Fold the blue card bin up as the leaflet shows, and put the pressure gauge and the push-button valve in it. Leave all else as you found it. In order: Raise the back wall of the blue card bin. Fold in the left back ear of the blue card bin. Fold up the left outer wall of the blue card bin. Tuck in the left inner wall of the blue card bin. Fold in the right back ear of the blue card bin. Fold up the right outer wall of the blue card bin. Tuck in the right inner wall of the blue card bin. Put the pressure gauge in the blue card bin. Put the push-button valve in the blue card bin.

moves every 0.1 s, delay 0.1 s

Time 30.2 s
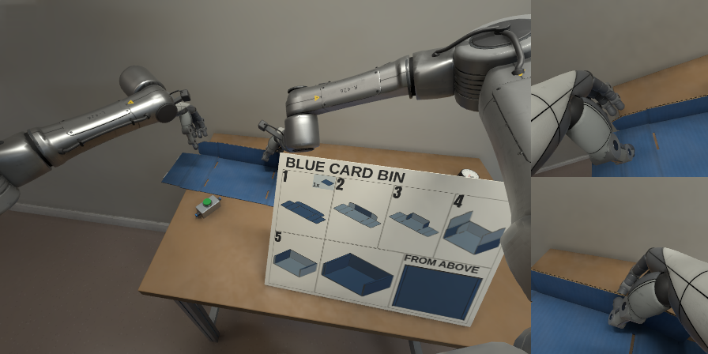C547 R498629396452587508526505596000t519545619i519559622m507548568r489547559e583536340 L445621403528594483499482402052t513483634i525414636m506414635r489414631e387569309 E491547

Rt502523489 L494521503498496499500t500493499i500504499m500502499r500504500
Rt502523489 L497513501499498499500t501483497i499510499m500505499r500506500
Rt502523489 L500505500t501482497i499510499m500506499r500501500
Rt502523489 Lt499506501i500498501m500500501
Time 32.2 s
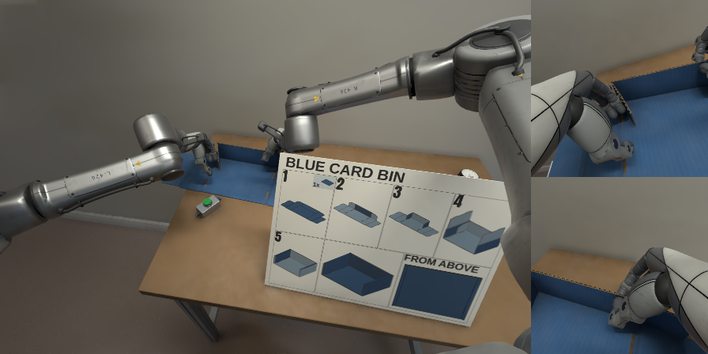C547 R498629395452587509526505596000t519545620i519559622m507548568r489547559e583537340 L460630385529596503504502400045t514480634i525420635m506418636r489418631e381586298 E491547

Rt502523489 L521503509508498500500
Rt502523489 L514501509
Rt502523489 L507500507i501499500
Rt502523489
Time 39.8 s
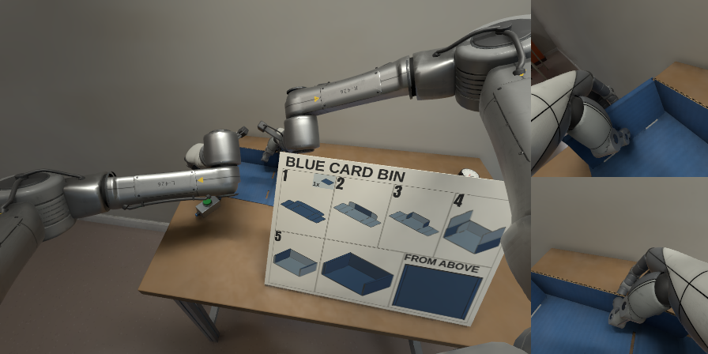C547 R498629395452587509526505596000t519545620i519559622m507548568r489547559e583537341 L456633384506595529588508453017t517463632i525427635m506432634r489432631e400583312 E491547

Rt502523489 L497504500499501500500t501472488
Rt502523489 L497504500498501499500t501471487
Rt502523489 L496504500497502496500t501470486i498526490e493497498
Rt502523489 L495504501495503492500t501470486
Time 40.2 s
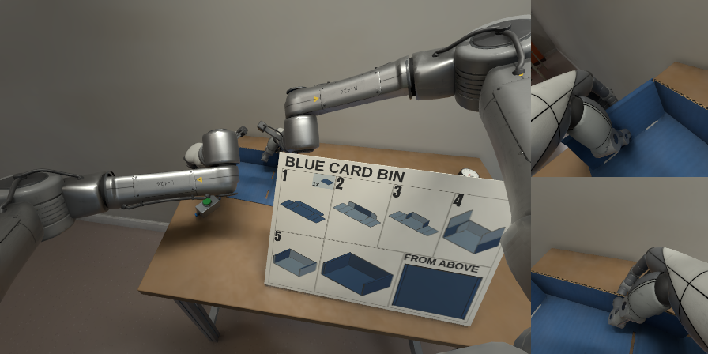C547 R498629395452587509526505596000t519545620i519559622m507548568r489547559e583537341 L456633385509596527587505451017t516464632i523429635m506433634r489434631e399583312 E491547

Rt502523489 L495503501493503490500t501470486
Rt502523489 L495503501492504488500t501469486i499524491
Rt502523489 L495503501492504488500t501468485m500510495
Rt502523489 L495502501493505488500t501465484i499525491m500512495r500501500
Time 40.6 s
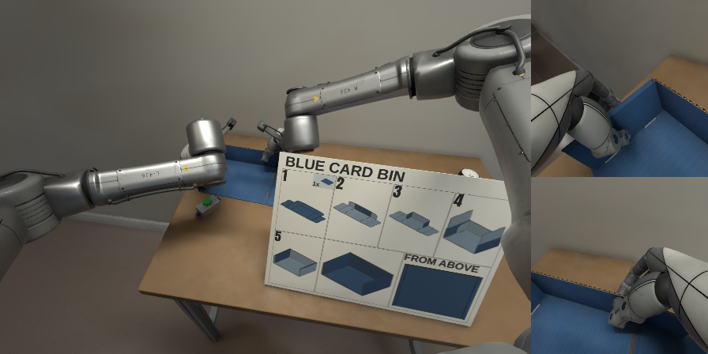C547 R498629395452587509526505596000t519545620i520559622m507548568r489547559e584536340 L455633385525595518584487448013t516464632i523432634m506436633r489434631e393582309 E491547

Rt502523489 L496502500493504489500t501466485i499523492r500504500
Rt502523489 L498501500494504490500t500468485m499511496
Rt502523488 L499501500495503491500t499472487i498521492m499511497r500504500
Rt502523488 L499501500496503492500t499471486
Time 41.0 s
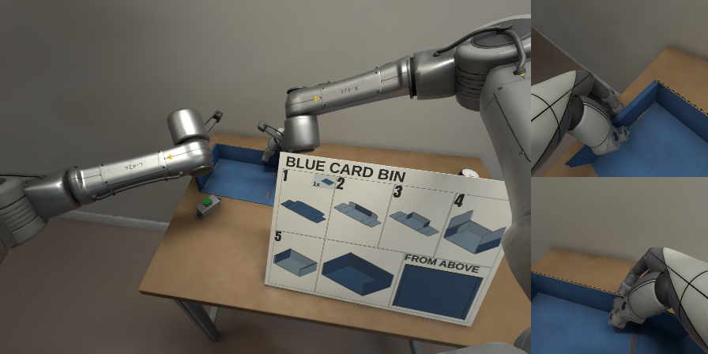C547 R498629395452587509526505596000t519545620i520559622m507548568r489547559e584536340 L454632385538592509579473445006t517460632i524436634m506439633r489438631e389582306 E491547

Rt502523489 L499501500t499470485
Rt502523489 L500501499498502497500t499469484m500510496
Rt502523489 Lt499468484
Rt502523488 Lt498468484
Rt502523488 Lt498468484
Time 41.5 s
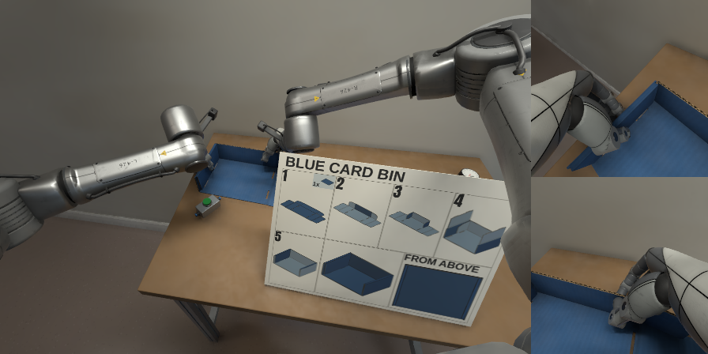C547 R498629395452587509526505596000t519545620i520559622m507548568r489547559e584536340 L454632385540591508578470445007t517461632i523436634m506439633r489440631e388582306 E491547

Rt502523488 L501503499500500501500t498468484
Rt502523489 L502505498503499506500t497468484e506500504
Rt502523489 L502508498505498510500t497469484e509501505
Rt502523489 L502511497506497512500t497469484
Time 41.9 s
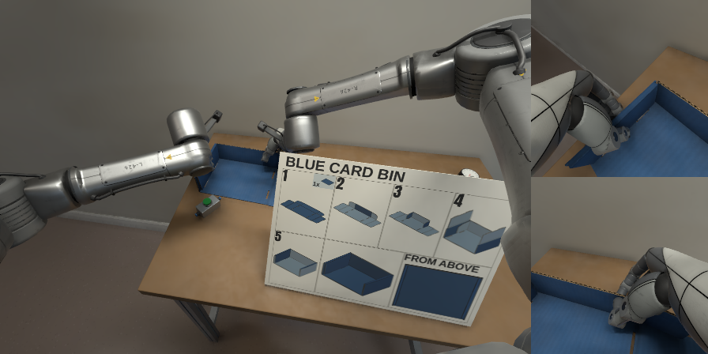C547 R498629395452587509526505596000t519545620i520559622m507548568r489547559e583537341 L454633385531594514582480446005t517460632i522437634m506440633r489440631e391581308 E491547

Rt502523488 L502512497506496512500t496469485
Rt502523488 L502514498506496511500t503468484i499519492m500507497
Rt502523488 L501512498503498507500t503471485i499518492
Rt502523488 L499510499500499503500t502475489i500515494m500505498
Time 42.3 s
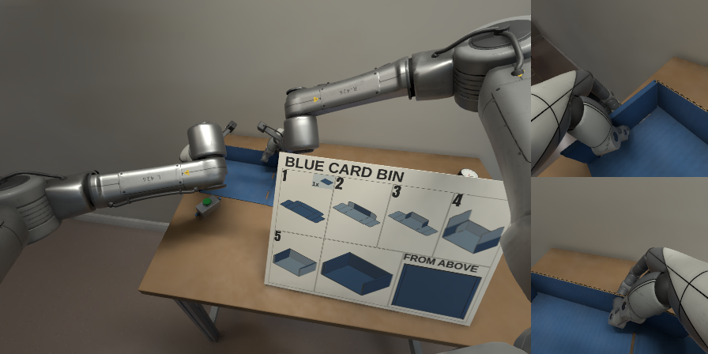C547 R498629395452587509526505596000t519545620i520559622m507548568r489547559e583537341 L454633385516596524586499450004t517458631i523436634m506440633r489440631e395583310 E491547

Rt502523488 L498508500t501490497i500507498m500503499
Rt502523489 L498505500498501499500t500501501i500501500m499500500
Rt502523489 L498504500t500502500i499500500r500499500
Rt502523488 L499503500t500500499i499501500
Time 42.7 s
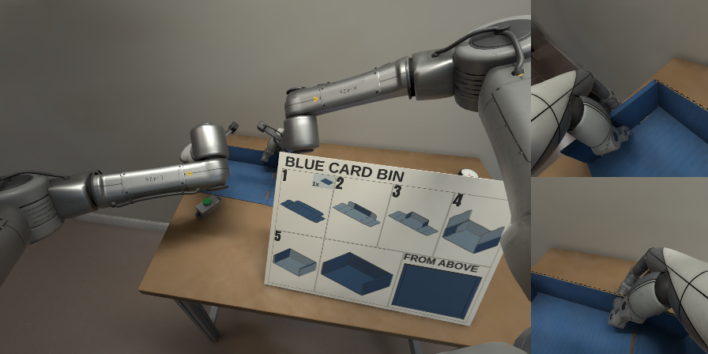C547 R498629395452587509526505596000t519545620i520559622m507548568r489547559e583537341 L454634385516596523586497449007t517461632i523435635m506439633r489440631e395583310 E491547

Rt502523488 L499499500500500500500
Rt502523488 L500497500501499501500t500501500i500499500m501498500r500498500
Rt502523489 L500497500t499505500i500495499m501493500r500494500
Rt502523489 Lt498511502i501489500m501488501r500490500
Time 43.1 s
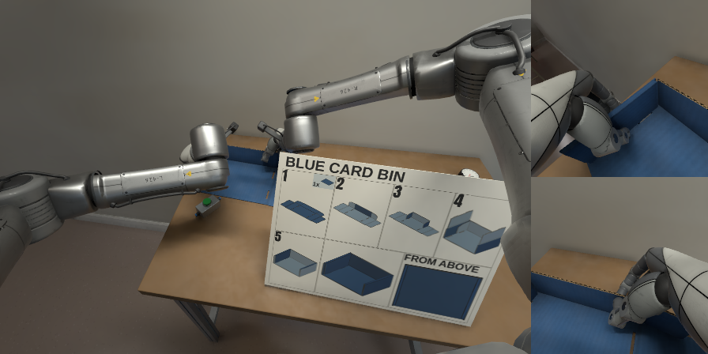C547 R498629395452587509526505596000t519545620i520559622m507548568r489547559e583536340 L454633385516596523586498450012t517463632i523433634m506437633r489437631e396583310 E491547

Rt502523489 Lt498510502i502489501m500489502r500489500
Rt502523488 Li502495501r500492500
Rt502523488 Lm500497501
Rt502523488 Li500502500
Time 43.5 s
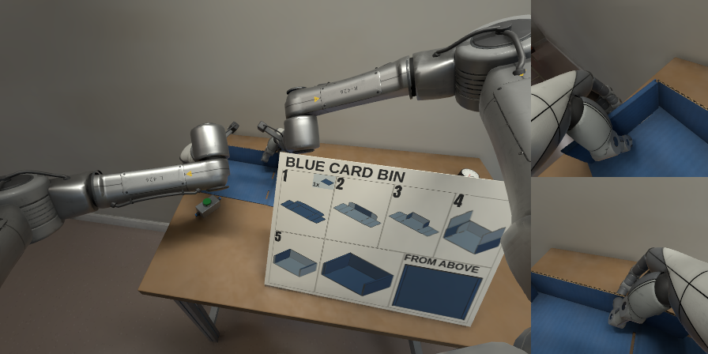C547 R498629395452587509526505596000t519545620i520559622m507548568r489547559e584537340 L454633385515596523586498450032t515473634i525425635m507426635r489425631e396583310 E491547

Rt502523489 L499500500i500501500
Rt502523489
Rt502523489 L499501500
Rt502523488
Rt502523488
Rt502523488
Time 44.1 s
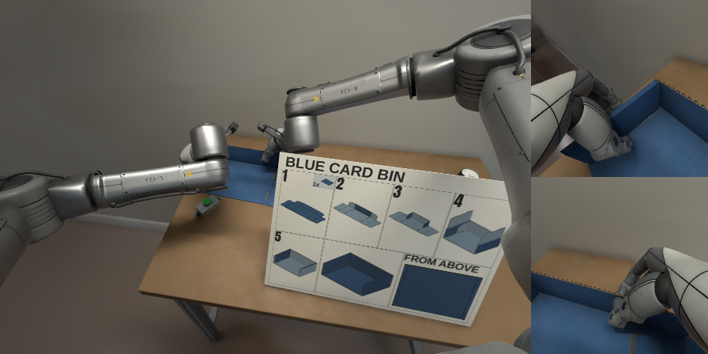C547 R498629395452587509526505596000t519545620i520559622m507548568r489547559e584537340 L454634385515596523587498450032t515473634i525425635m507425635r489425631e396583310 E491547

R500507499t502523489 L500495502499502500500t500501500i500499500m500499500r500499500
R500501499t502523489 L501483508498508500500e497484505
R500497501t502523488 L502471514497513500500t500502500i500498500m500498500r500498500e494473507
R501497505t502523488 L502465516496516500500
R502497510501500501500t502523488 L501467514497518499500t500502500m500498500r500498500
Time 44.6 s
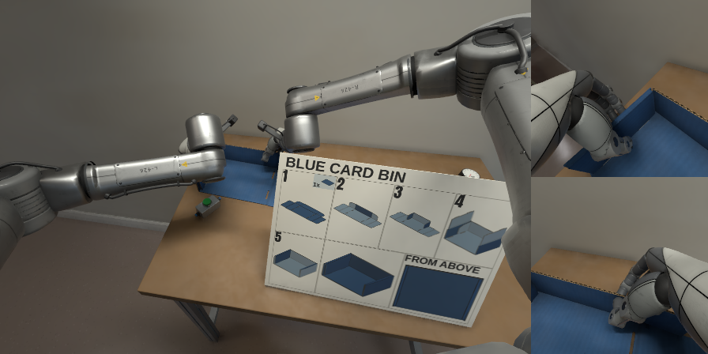C547 R498628394451587508526506596000t519545620i519559623m507548568r489547560e584536339 L455626388518597518580497439034t514474634i525423635m507424635r489423631e394574311 E491547

R503498514t502523488e494500502 L501478511498519498500i500499500
R502499516t502523488 L500490508500518497500t500502500i500499500m500499500r500498500
R502499516t502523488 L499497506501518496500m500499500
R503500516t502523488i505476483 L499499506502518495500i500499500m500499500
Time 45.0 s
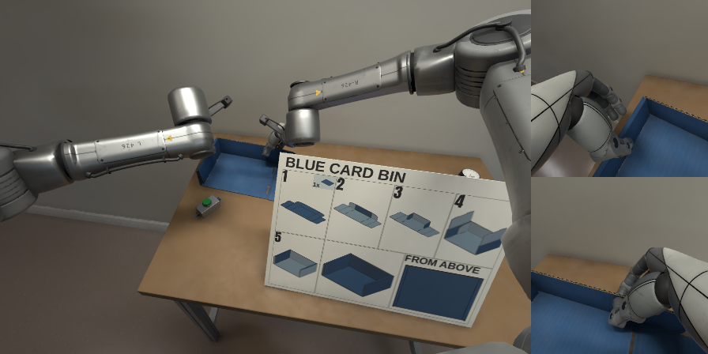C547 R499628401451587508526506596000t519545620i519559623m507548568r489547560e582535340 L455618393524597510561493421038t514476634i525422635m507422635r489421631e389569310 E491547

R503499517t502523488 L500499506502518495500m500499500
R503499516t502523488 L500499506501518496500t500501500i500499500m500499500r500499500
R503500512t502523488 L500499506501518496500i500499500m500499500
R502500508t502523488 L500499506501518496500t500502500i500498500m500499500r500499500e493495496
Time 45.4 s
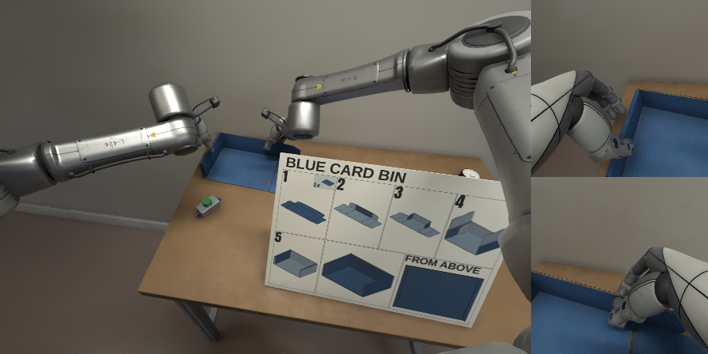C547 R500628408451587508526506596000t519546620i520559623m507548568r489547560e581536340 L456618396531595504538491408040t514477634i525421635m507421635r489420631e384568307 E491547

R501501504t502523488 L500499506501518496500i500499500m500499500
R500502500t502523488 L500498506501518496500t500502501i500499500m500499500r500499500
Rt502523488 L500499506502518495500m500499500
Rt502523488 L500499506502518495500i500499500m500499500r500499500
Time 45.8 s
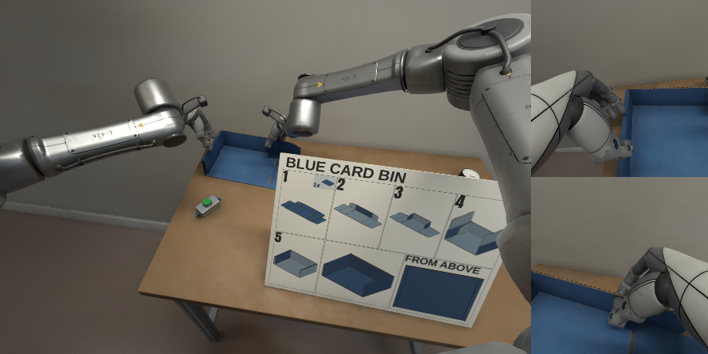C547 R501629409451587508526505596000t519546620i520559623m507548568r489547560e580537341 L456617398536593496513491401043t514479634i525420635m507420635r489419631e382565306 E491547

Rt502523488 L500499505501515496500
Rt502523488 L500499504501511497500
Rt502523488
Rt502523488
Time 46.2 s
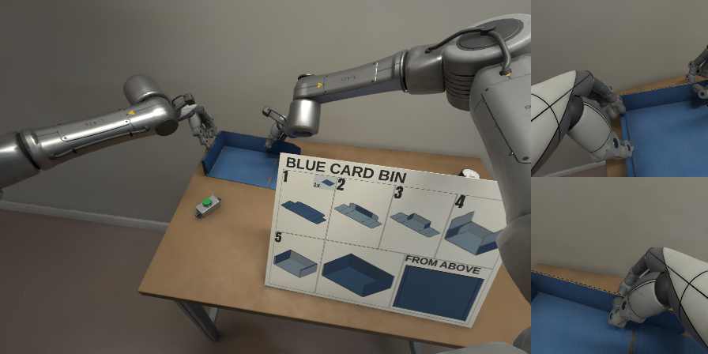C547 R501629409451587508526505596000t519546620i520559623m507548568r489547560e580537341 L456617400539591491493493401044t514480634i525419635m507419635r489419631e382564306 E491547

Rt502523487 L501499499500500500500
Rt502523488
Rt502523488
Rt502523488
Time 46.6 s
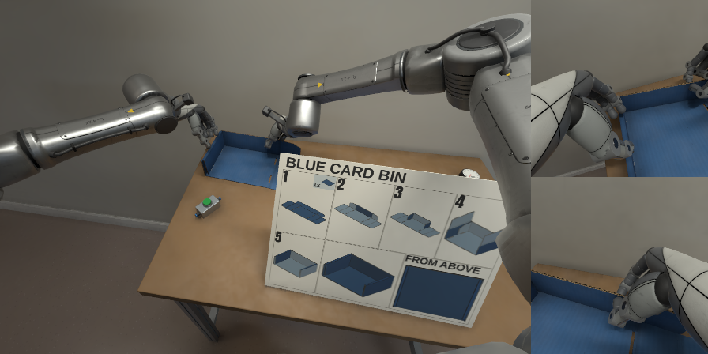C547 R501629409451587508526505596000t519546620i520559623m507548568r489547560e580537341 L456617401539591490493493401044t514480634i525419635m507419635r489419631e383564306 E491547

Rt502523487
Rt502523487 L500499497
Rt502523487
Rt502523488
Rt502523488 L501500499
Rt502523487
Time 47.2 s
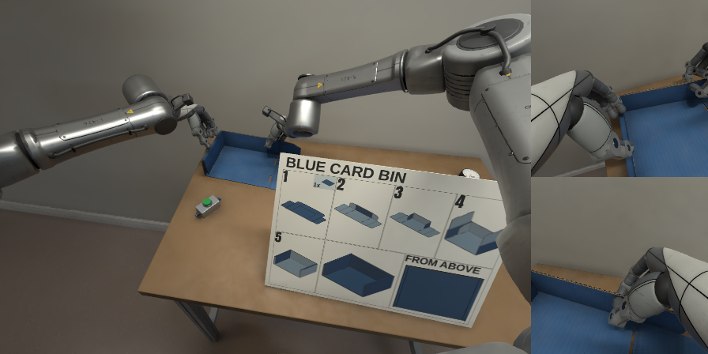C547 R501629409451587508526505596000t519546620i520559623m507548568r489547560e580537341 L456617400539591490493493401044t514480634i525419635m507419635r489419631e382564306 E491547

Rt502523487
Rt502523487 L499503499
Rt502520490i504479486 L499508500500501500500
Rt501509496i502491495 L499510500
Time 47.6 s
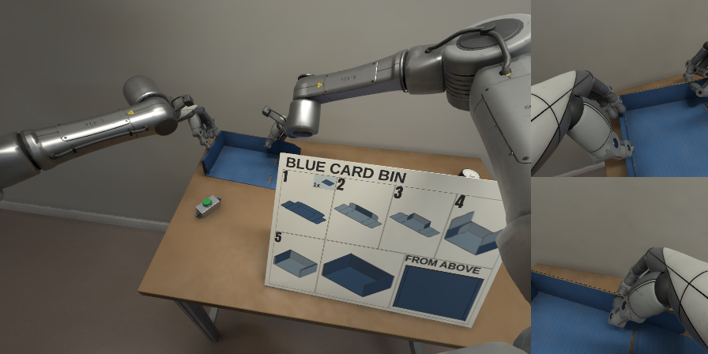C547 R501629409451587508526505596000t519546620i520559623m507548568r489547560e580537341 L456619400539591490492493401044t514480634i525419635m507419635r489419631e383565306 E491547

Rt500499500i500500501 L500509499
Ri500501500 L500506498
Ri499499500 L500506498
R500500499i500499499 L500507499
